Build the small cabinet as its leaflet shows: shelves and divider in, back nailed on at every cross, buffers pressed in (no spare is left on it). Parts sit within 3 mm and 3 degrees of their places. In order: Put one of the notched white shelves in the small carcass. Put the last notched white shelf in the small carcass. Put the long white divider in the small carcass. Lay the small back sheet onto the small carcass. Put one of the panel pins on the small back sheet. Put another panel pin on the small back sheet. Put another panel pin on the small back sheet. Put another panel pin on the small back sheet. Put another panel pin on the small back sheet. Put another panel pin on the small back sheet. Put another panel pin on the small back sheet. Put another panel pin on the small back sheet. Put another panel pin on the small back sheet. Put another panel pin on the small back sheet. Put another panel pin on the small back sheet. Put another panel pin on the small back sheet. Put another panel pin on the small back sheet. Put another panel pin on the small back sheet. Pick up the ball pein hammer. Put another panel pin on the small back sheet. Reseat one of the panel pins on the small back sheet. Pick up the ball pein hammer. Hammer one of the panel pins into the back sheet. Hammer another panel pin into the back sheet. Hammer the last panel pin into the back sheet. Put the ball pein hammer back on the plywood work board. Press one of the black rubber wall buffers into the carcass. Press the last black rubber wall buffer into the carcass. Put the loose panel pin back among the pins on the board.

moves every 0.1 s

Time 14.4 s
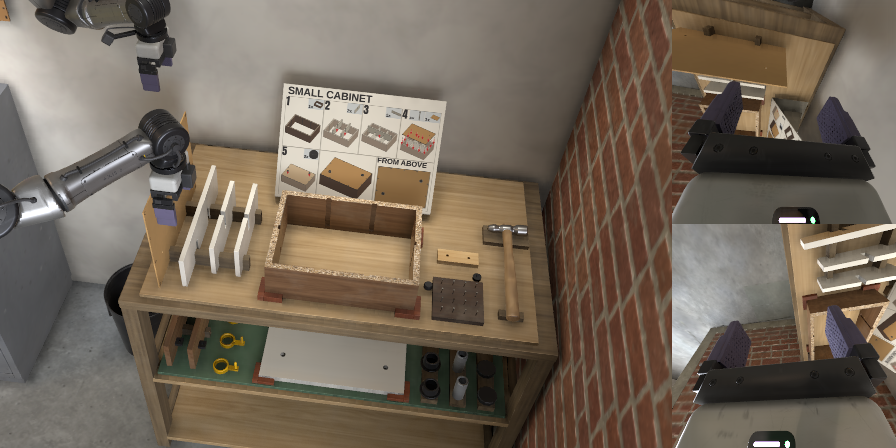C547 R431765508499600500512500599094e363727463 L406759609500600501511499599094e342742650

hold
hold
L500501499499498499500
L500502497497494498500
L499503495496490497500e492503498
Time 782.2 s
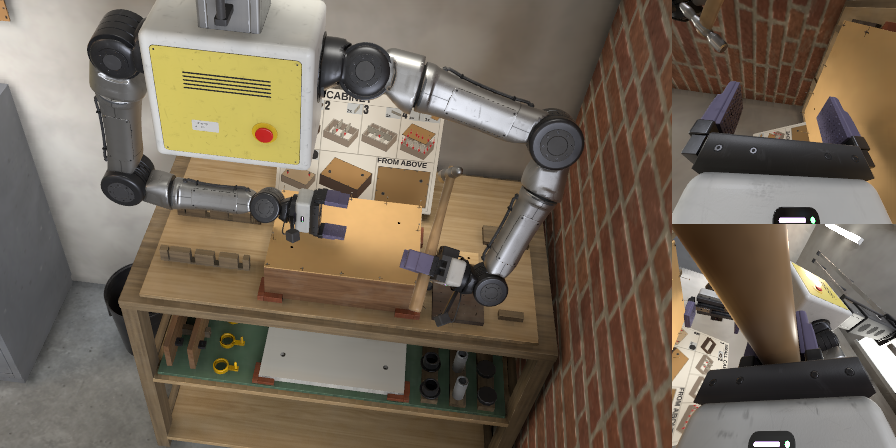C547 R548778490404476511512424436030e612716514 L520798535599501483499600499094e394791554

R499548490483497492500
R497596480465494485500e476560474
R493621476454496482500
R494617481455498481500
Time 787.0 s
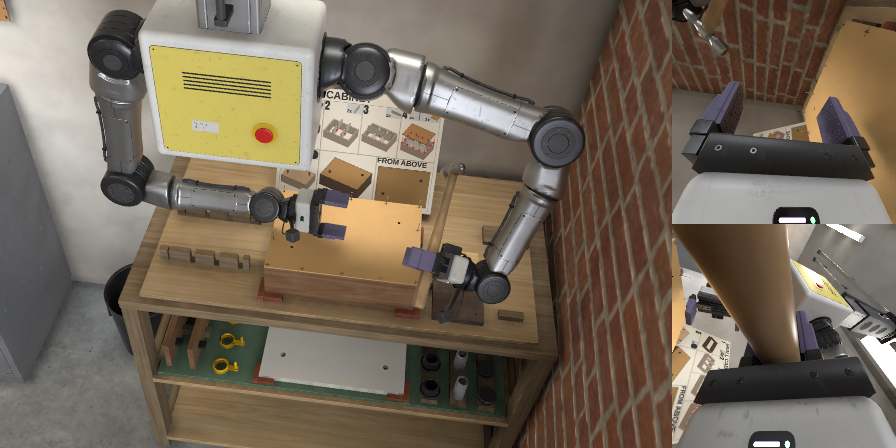C547 R550777492404476511512423437030e613715515 L520798535599501483499600499094e394792554

R499511497497499498500
R496552487480496492500
R493593478463494485500
R492614475454496482500
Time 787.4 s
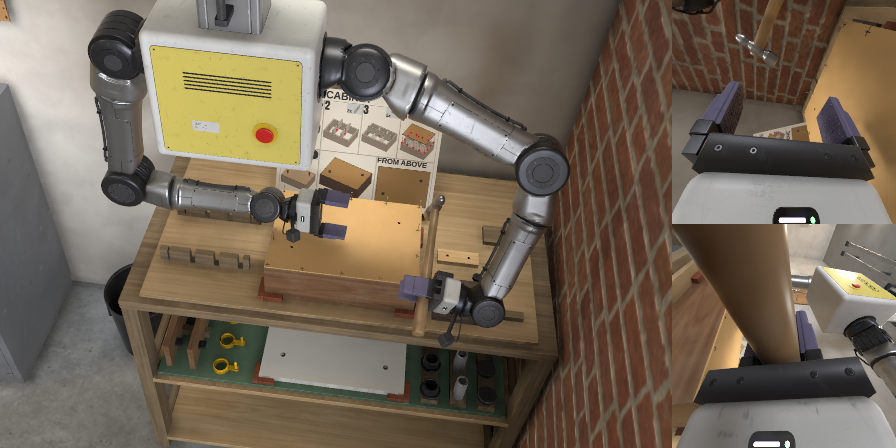C547 R549797487402487512508407463030e608727508 L521798535599501483499600499094e394792554

R494613478456499481500
R500543479486500491500
R505448477522499505500
R509391498541500514500
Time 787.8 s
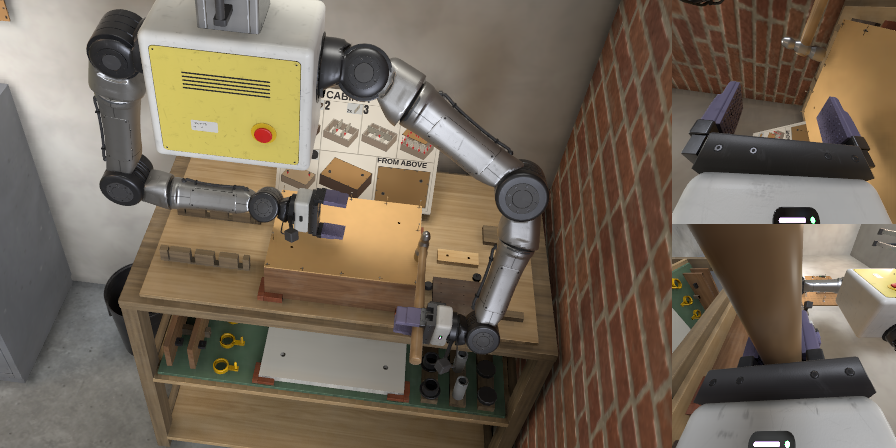C547 R547814478401499512498402482031e601738502 L520798536599501483499600499094e394792554

R507385535544504516500
R502409553536505514500
R499447535521503509500
R500481510
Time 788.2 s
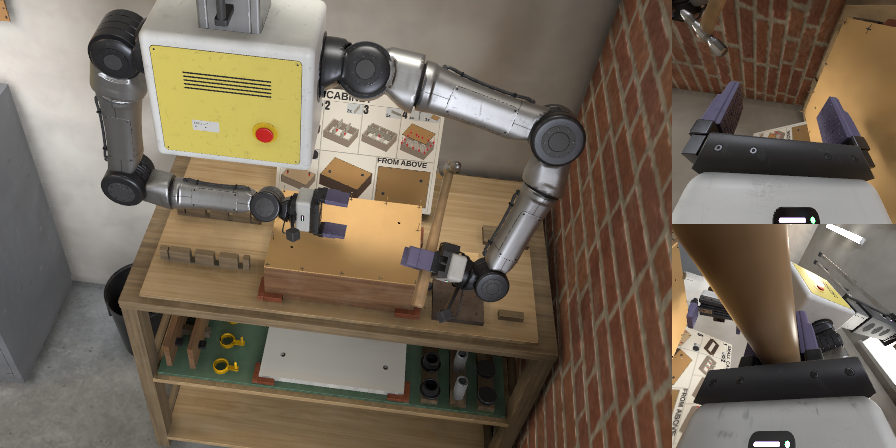C547 R549777492403476510512423438030e613715515 L520798536599501484499600500094e394792554

hold
hold
R498547489483497492500
R496595476463494485500
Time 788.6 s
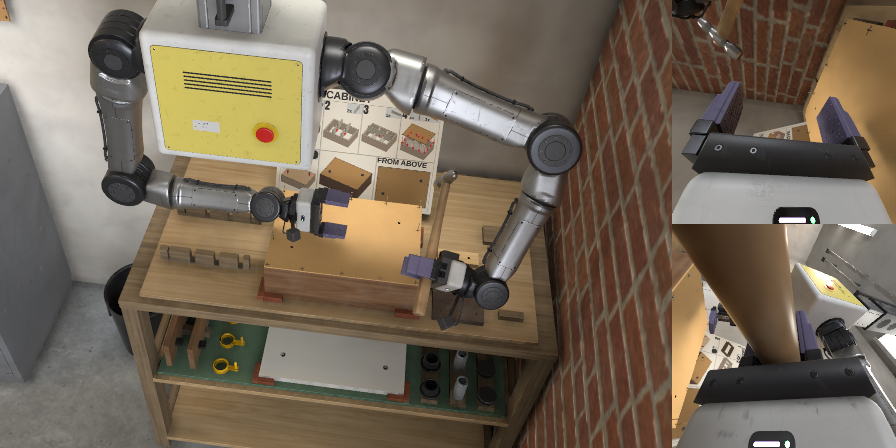C547 R549789489402483512510412454030e612718513 L521798536599501483499600500094e394792554

R492621471451496482500
R492617475454498481500
R498548479484499490500
R504453477520499504500e513475501
